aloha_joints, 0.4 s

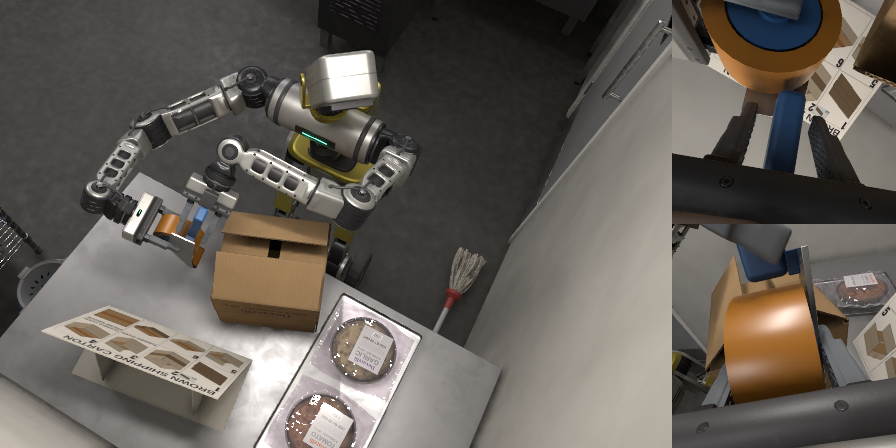R joints 78 39 -51 65 -43 90 -65, 518 -141 290, -15 94 -31, 99 15 1, 58. L joints 116 -1 -80 79 -117 90 -83, 519 -96 361, 79 -8 -61, -15 94 -31, 50. Torso joints 408. Base. Camera 904 363 1562, -42 -14 -90, -45 89 7
[2.027, -0.019, -1.398, 1.384, -2.036, 1.574, -1.455, 0.45, 1.370, 0.686, -0.893, 1.129, -0.750, 1.563, -1.141, 0.53, 0.408, 0.000, 0.000, 0.000]

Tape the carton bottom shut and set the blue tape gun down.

[2.027, -0.019, -1.398, 1.384, -2.036, 1.574, -1.454, 0.24, 1.370, 0.686, -0.892, 1.129, -0.748, 1.563, -1.140, 0.44, 0.408, 0.000, 0.000, 0.000]
